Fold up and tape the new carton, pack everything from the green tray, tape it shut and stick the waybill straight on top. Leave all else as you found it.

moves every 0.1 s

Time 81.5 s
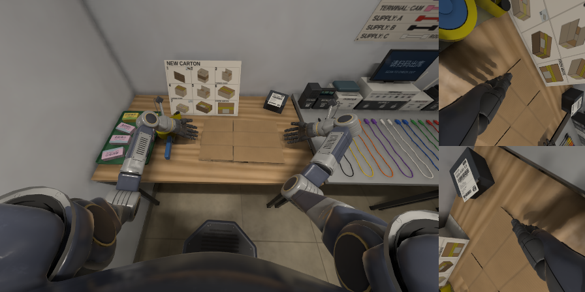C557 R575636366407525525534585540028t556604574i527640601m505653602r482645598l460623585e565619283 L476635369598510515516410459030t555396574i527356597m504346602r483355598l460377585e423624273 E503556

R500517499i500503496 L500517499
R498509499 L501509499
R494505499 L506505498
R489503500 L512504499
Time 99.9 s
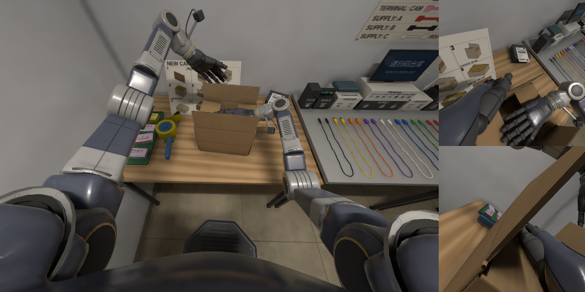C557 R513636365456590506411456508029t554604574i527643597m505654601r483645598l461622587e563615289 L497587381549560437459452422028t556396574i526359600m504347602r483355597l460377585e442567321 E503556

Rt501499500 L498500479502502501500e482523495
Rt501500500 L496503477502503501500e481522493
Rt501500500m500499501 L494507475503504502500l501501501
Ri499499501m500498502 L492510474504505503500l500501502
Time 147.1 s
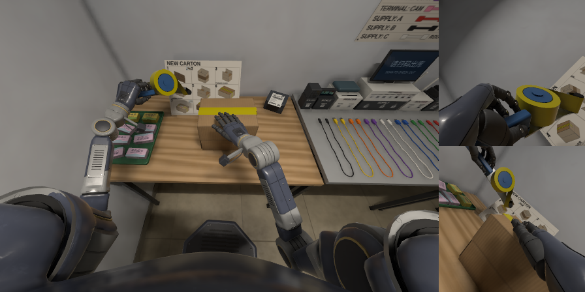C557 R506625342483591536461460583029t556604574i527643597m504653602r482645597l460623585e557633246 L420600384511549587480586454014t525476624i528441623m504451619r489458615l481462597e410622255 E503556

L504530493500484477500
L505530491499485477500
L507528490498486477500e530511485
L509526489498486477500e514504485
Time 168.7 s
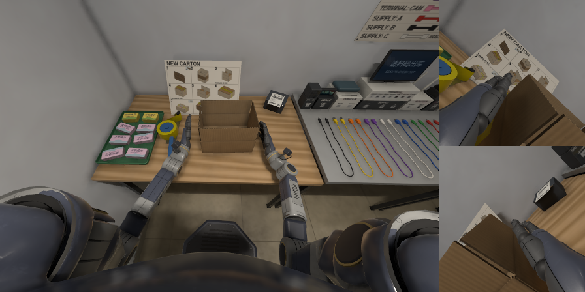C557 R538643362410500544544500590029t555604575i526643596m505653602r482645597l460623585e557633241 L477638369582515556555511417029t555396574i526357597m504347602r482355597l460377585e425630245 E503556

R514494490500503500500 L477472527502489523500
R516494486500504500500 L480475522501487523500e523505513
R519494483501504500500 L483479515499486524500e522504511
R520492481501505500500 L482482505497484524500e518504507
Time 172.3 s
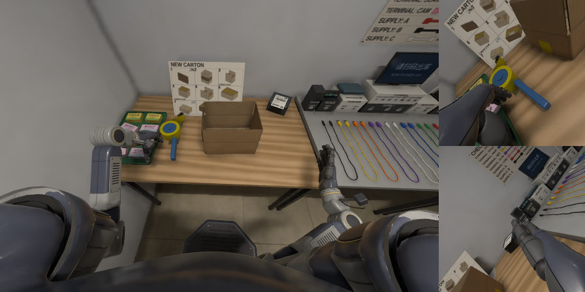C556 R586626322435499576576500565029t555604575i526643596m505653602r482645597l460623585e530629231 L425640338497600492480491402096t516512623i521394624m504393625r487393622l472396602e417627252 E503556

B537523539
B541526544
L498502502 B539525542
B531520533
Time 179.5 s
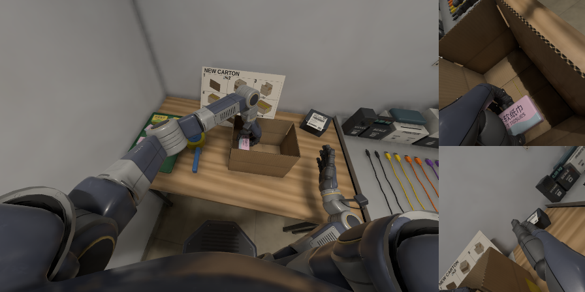C557 R586626321435500576576500565029t555604575i526643596m505653602r482645597l460623585e530629230 L528645351461592501409461513047t515484624i521422625m504422625r487423622l472425609e461587314 E503556

L496545499
L497532499
L499522499
L499514500
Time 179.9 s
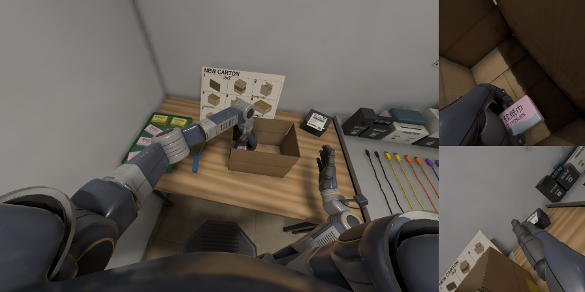C557 R586626321435500576576500565029t555604575i526643596m505653602r482645597l460623585e530629230 L527659351461592502409461513047t515484624i521422625m504422625r487423622l472425609e462593311 E503556

L499508500
L499503499
hold
hold
Lt500477495i500512498m500506499r501503500
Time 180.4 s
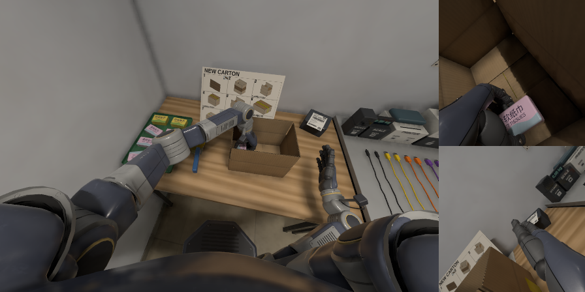C556 R586626321435500576576500565029t555604575i526643596m505653602r482645597l460623585e530629231 L527660351462592502408462513047t515485624i521423625m504422625r487423622l473425609e463594311 E503556

Lt500492499i500504500m500502500r500501500l499500500
Lt500501500i500499500m500499500r500499500l500499500
Lt500501500i500497500m500497500r500497500l500497500
Lt500502500i500495500m500496500r500496500l500496500
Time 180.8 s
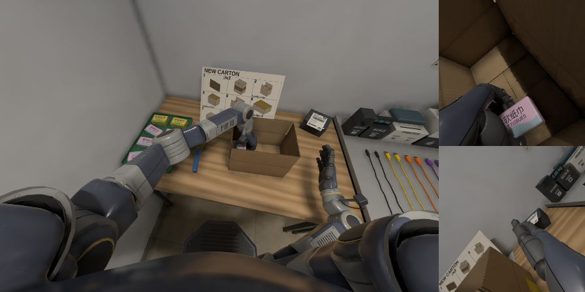C556 R586626321435500576576500565029t555604575i526643596m505653602r482645597l460623585e530629230 L527660351462592502408462513051t515489624i521423625m504422625r487422622l473424609e463594311 E503556

Lt500502500i500494500m500495500r500495500l500495500
Lt500506500i500489501m500490501r500493500l500489500
Lt501505500i500487501m500489501
Lt500502500i500486500m500488501l500494500
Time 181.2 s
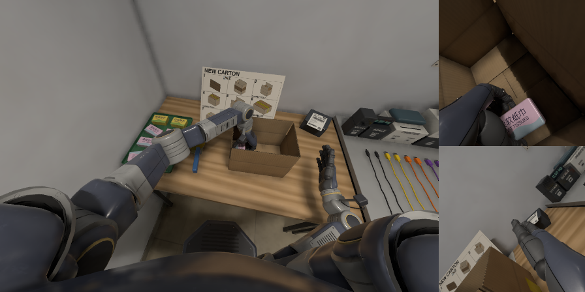C556 R586626321435500576576500565029t555604575i526643596m505653602r482645597l460623585e530629231 L527659352462592502408462513059t515494624i521421626m504417625r487414622l472412609e463594311 E503556

Lt500499500i500485500m500489501
Li499485499m500489501
L501501498i499485499m499489501
L501497498i499485499
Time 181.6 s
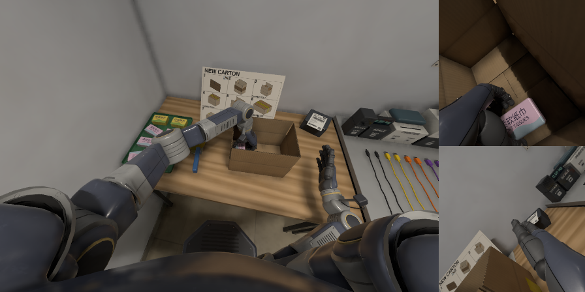C556 R586626321435500576576500565029t555604575i526643596m505653602r482645597l460623585e530629231 L527659352462592502408462513065t515492624i520412625m504412625r487414622l472412609e463594311 E503556

L501485498i500487499m499491501
L501469499i501501500
L501452500i501509501m500506500e496480511
L501442499i500510501m501509500
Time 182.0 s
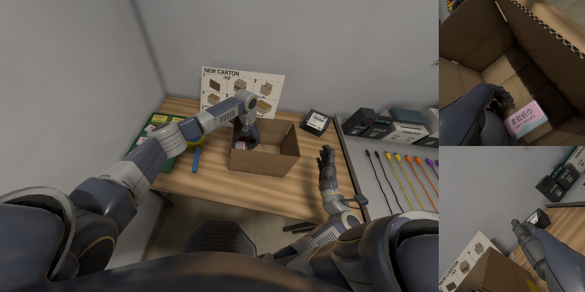C557 R586626321435500576576500565029t555604575i526643596m505653602r482645597l460623585e530629230 L528643351461592502409461513068t515492624i521410625m503408626r487414622l472412609e461589313 E503556

L501437499i500507500m501509499
L502437500i500503500
L503441499m500502500
L500449498
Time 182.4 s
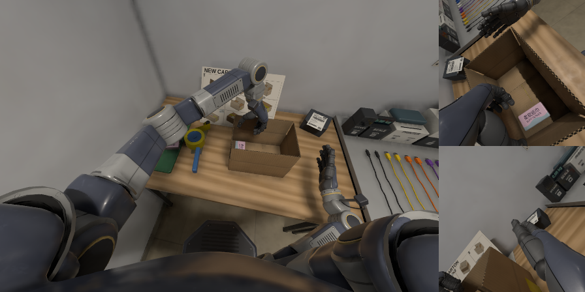C557 R586626321435500576576500565029t555604575i526643596m505653602r482645597l460623585e530629230 L529616351461592502409462513063t515492624i521415625m504415625r487414622l472412609e462578317 E503556

L486467496500499500500e489486506
L471484496500497500500
L458496496501490499500
L450500495503483498500
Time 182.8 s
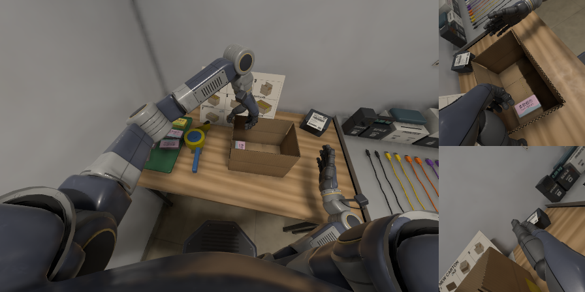C557 R586626321435500576576500565029t555604575i526643596m505653602r482645597l460623585e530629230 L515610350462593500407462502062t515492624i521415625m504415626r487414622l472412609e451577319 E503556

L444500495504479497500
L440498495503477496500e442520485
L435498495503475496500e442519478
L431499495504473497500e445521471
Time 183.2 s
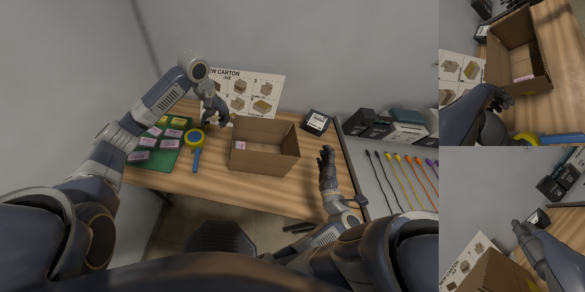C557 R586626321435500576576500565029t555604575i526643596m505653602r482645597l460623585e530629230 L488610347470595493411469466062t515492624i521415625m504415626r487414622l472412609e425587311 E503556

L426502494504471497500e447524462
L422505494504471496500e451526454
L421506494505470496500e458526449
L421506494505470496500e468525447
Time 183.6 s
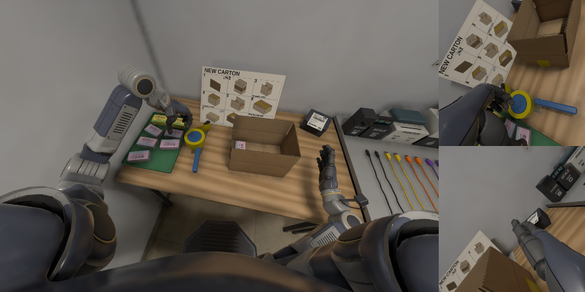C557 R586626321435500576576500565029t555604575i526643596m505653602r482645597l460623585e531629230 L455612344481597489434479428062t515492624i521415625m504415626r487414622l472412609e404599291 E503556

L423509494505470496500e478524446
L426513494504470497500e487523448
L428518495504471497500e496523451
L431522495504472497500e504523455
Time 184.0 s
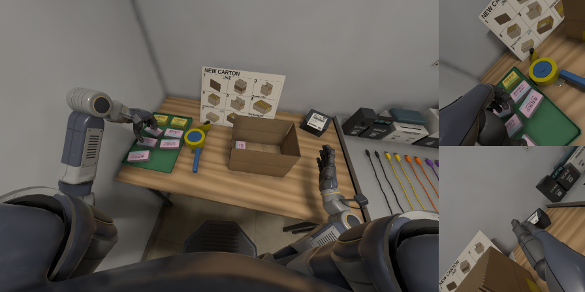C556 R586626321435500576576500565029t555604575i526643596m505653602r482645597l460623585e531629230 L422619342492599490472488405062t515492624i521415625m504415626r487414622l472412609e398610268 E503556

L437528495504473497500e512523460
L445533496504475497500e518522466
L458539497504479498500e522521473
L470543498503484499500
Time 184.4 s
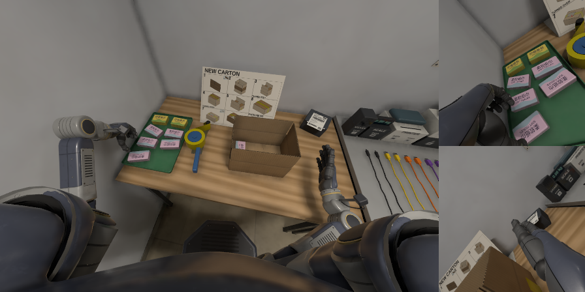C556 R586626321435500576576500565029t555604575i526643596m505653602r482645597l460623585e531629231 L401634340501600494507494400062t515492624i521415625m504415626r487414622l472412609e405619252 E503556

L484541500501491500500
L495535501
L500521500
L501507499
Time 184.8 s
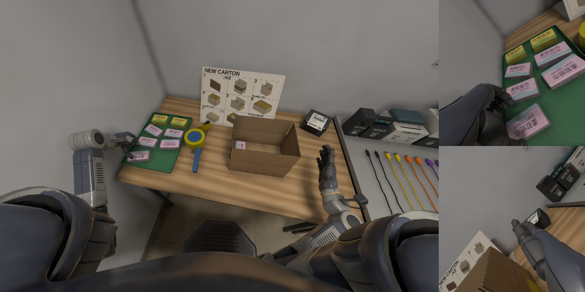C556 R586626321435500576576500565029t555604575i526643596m505653602r482645597l460623585e531629230 L398647340501600494512494401062t515492624i521415625m504415626r487414622l472412609e413625248 E503556

hold
hold
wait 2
L501499500
hold
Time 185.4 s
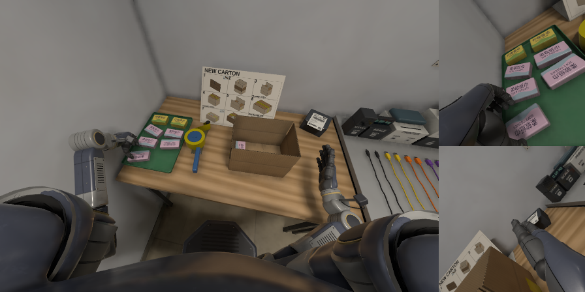C556 R586626321435500576576500565029t555604575i526643596m505653602r482645597l460623585e531629230 L398647341501600494512494401062t515492624i521415625m504415626r487414622l472412609e413625248 E503556

hold
hold
L500509500t500502500i500497500m500497500r500497500
L500520501500499500500
L500525501r500498500
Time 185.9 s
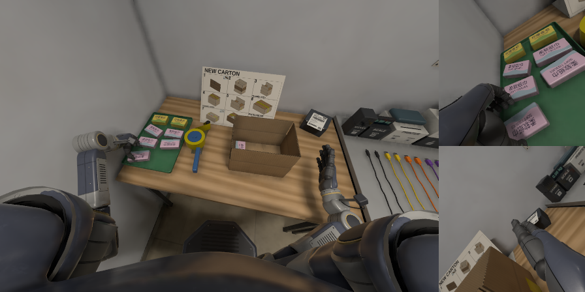C556 R586626321435500576576500565029t555604575i526643596m505653602r482645597l460623585e531629231 L398651341501600494512494401066t515493624i521413626m504413626r487412622l472412609e415626248 E503556

L500526500
L500522499e508504495
L501516500e505502496
L501509500e503501498
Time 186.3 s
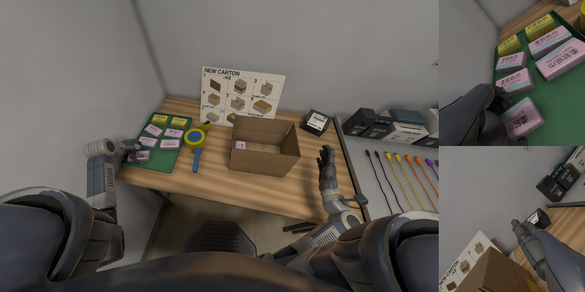C556 R586626321435500576576500565029t555604575i526643596m505653602r482645597l460623585e531629230 L398661341501600494513494401067t515494624i521412625m504412626r487411622l472412609e419627246 E503556

hold
hold
hold
Lt500491500i500508500m500508500r500508500l500509500
Lt500488500i500512500m500512500r500512500l500512500
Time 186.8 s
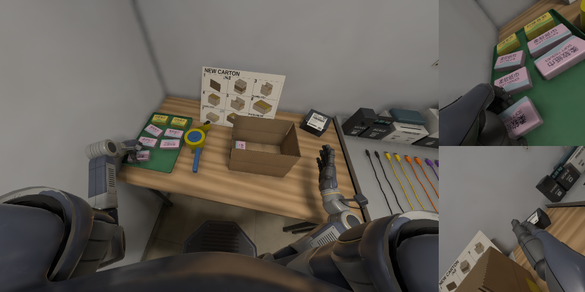C556 R586626321435500576576500565029t555604575i526643596m505653602r482645597l460623585e531629230 L398662342501600494513494401059t515490624i521416626m504416626r487415622l473418610e419627246 E503556

Lt500488500i500511500m500512500r500512500
Lt501496500i500502500m500501500r500505500l500501500
Lt501481497i500508499m500503499r500502500l500499500
Lt503465490i499515497m500507497r500504499
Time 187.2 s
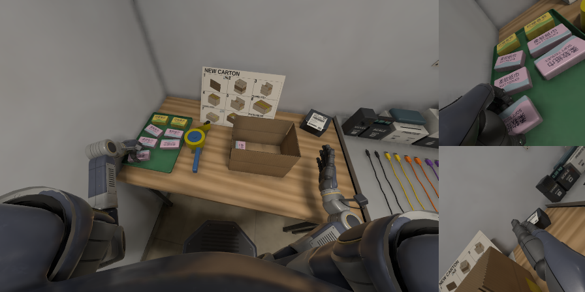C556 R586626321435500576576500565029t555604575i526643596m505653602r482645597l460623585e531629230 L398662342501600494513494401048t516484624i521421626m504421626r487422622l473422609e419627246 E503556

Lt503459486i499521495m500511496r501506499
Lt503461487m500511497
Lt502460486i500526494m501515497r501507499l500504500
Lt501462487
L500498499t500465488i500523495m501513497r500506499
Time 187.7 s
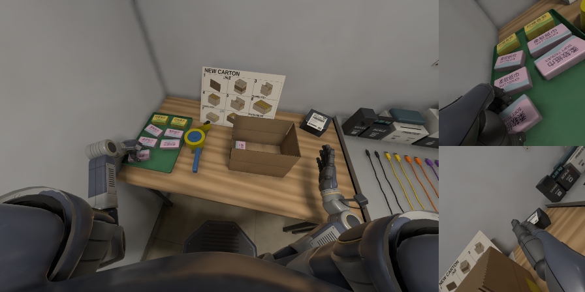C556 R586626321435500576576500565029t555604575i526643596m505653602r482645597l460623585e531629230 L398662342501600494513494401046t517482624i521421625m504422625r488423622l473424609e419627246 E503556

L500496499t499468491i500519497m500511498l500501500
L499492499t499473493i500516498m500509498r500505499
L499486499t498476494i500514498m500508498r501504499
L500478500t497478495i500513498
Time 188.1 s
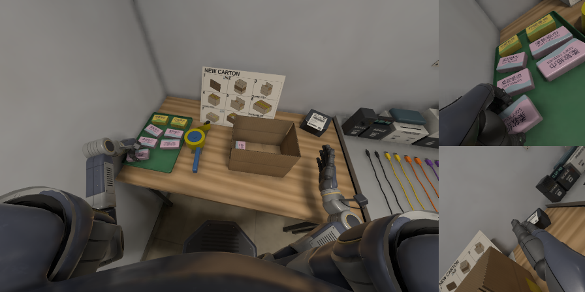C556 R586626321435500576576500565029t555604575i526643596m505653602r482645597l460623585e531629230 L397659341501600494513494401046t516483624i521421626m504422625r487423622l473424609e418627247 E503556

L501468499t497480496m501507499r501503499
L505458499500503500500t498479496
L513452499500507500500t499475495i500513498m501507499e475486510
L524449499500513500500t500472493i500514498m500508498r500503500
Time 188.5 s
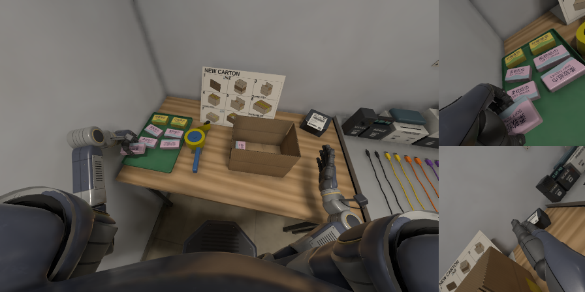C556 R586626321435500576576500565029t555604575i526643596m505653602r482645597l460623585e531629230 L400641342500600495508495400047t515484624i521422625m504422625r488423621l473424609e410623250 E503556

L536449499499519500500t500469492i500515497
L548452500499523500500m500509498
L558459501499525500500t500469492i499516497r500504499e481478531
L566466501498527500500e486478536
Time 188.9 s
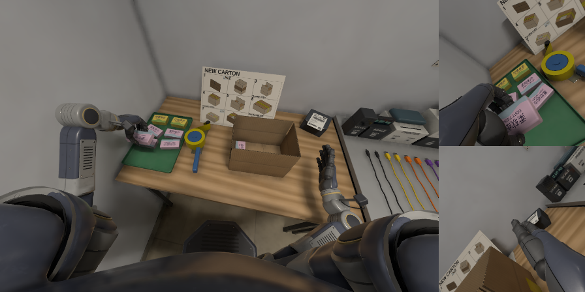C556 R586626321435500576576500565029t555604575i526643596m505653602r482645597l460623585e531629230 L420621342498600494475494403046t514484624i521422625m504422625r487422622l473424609e400614260 E503556

L573473502498528500500e495479543
L578478504499528499500e504480548
L581483504499528499500e512480551
L583488504499528500500t501471493i500515498e520480552
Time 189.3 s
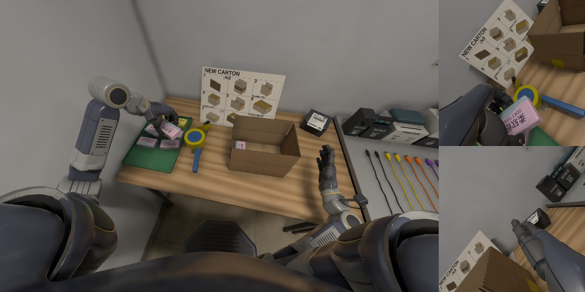C556 R586626321435500576576500565029t555604575i526643596m505653602r482645597l460623585e531629230 L453611344494600493437491423046t514484624i521422625m504422625r487423621l472424609e401605281 E503556

L583492503499529500500e528481550
L581495501499528499500e535482546
L579498500499528499500e540483541
L577500501499527499500e546482537
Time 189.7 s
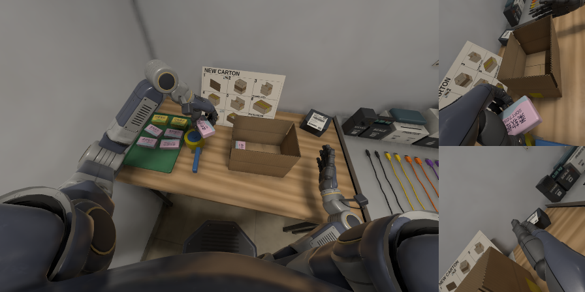C557 R586626321435500576576500565029t555604575i526643596m505653602r482645597l460623585e530629230 L488609345491599494410489457046t514484624i521422626m504422625r487423621l472424609e415596302 E503556

L574501502500526499500t500472493i500514497m500508498e550481532
L571501502500524499500e553480527
L568500502500522499500e556479522
L562499502500521499500
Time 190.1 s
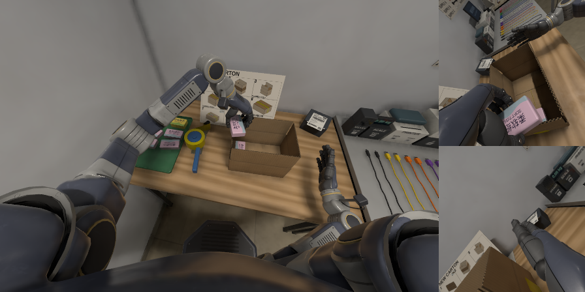C557 R586626321435500576576500565029t555604575i526643596m505653602r482645597l460623585e530629230 L519609347489599496401489493046t514484624i521422625m504422625r487423621l472424609e438586315 E503556

L554500502500519499500
L546501502500514499500t501471493i500515498
L539501503
L527501503501502499500
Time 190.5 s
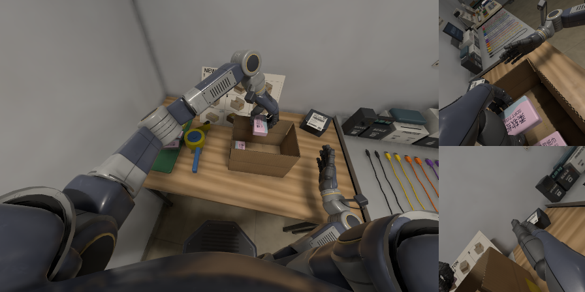C557 R586626321435500576576500565029t555604575i526643596m505653602r482645597l460623585e530629230 L541609348489599498402489514046t514484624i521422625m504422625r487423621l472424609e459579317 E503556

L511501501
hold
hold
hold
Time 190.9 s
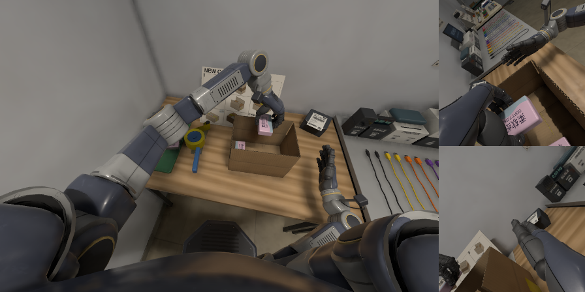C557 R586626321435500576576500565029t555604575i526643596m505653602r482645597l460623585e530629230 L544609349489599498402490514046t514484624i521422626m504422625r487423621l472424609e462578317 E503556

Lt500472493i500514497r500503500
hold
L498500499
hold
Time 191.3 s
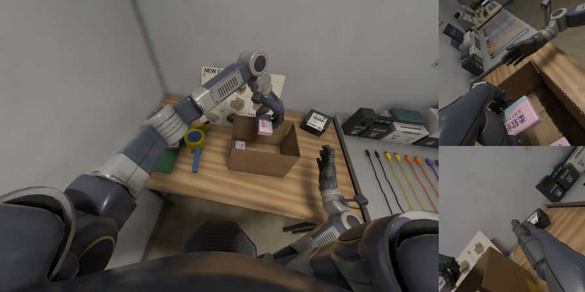C557 R586626321435500576576500565029t555604575i526643596m505653602r482645597l460623585e530629230 L544609349489599499402490514046t514484624i521422625m504422625r487422622l472424609e462578317 E503556

L498499499t501471493i500515498
hold
hold
L499513499
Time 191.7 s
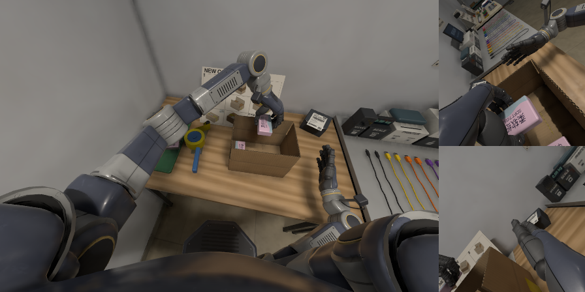C557 R586626321435500576576500565029t555604575i526643596m505653602r482645597l460623585e530629230 L544609349489599498402490514046t514484624i521422625m504422625r487422622l472424609e462578317 E503556

L498529498e496513497
L499545499e496520494
L500555500e500523492
L500562500
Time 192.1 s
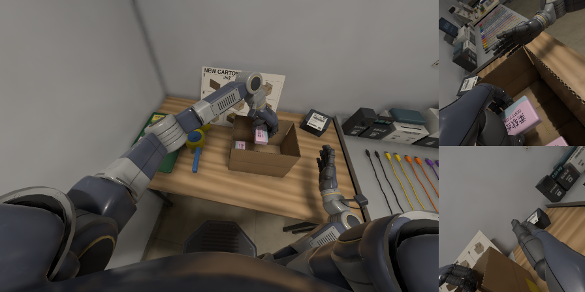C557 R586626321435500576576500565029t555604575i526643596m505653602r482645597l460623585e530629230 L544628349489599498402489514046t514484624i521422625m504422625r487422622l472424609e461586315 E503556

L499563500t501472493i499514497
L499558499
L499548498
L498534498
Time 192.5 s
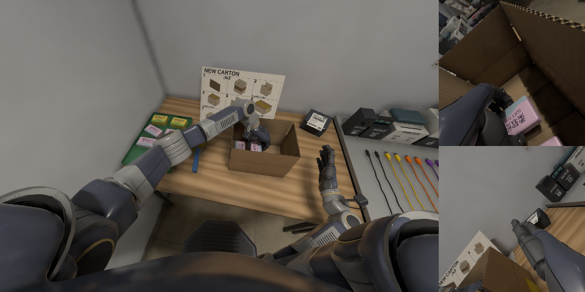C557 R586626321435500576576500565029t555604575i526643596m505653602r482645597l460623585e530629230 L544653349489599498402489514046t514484624i521422625m504422625r487422622l472424609e463596309 E503556

L499523498t501471493i500515498r501504499
L499514499
L499509499
hold
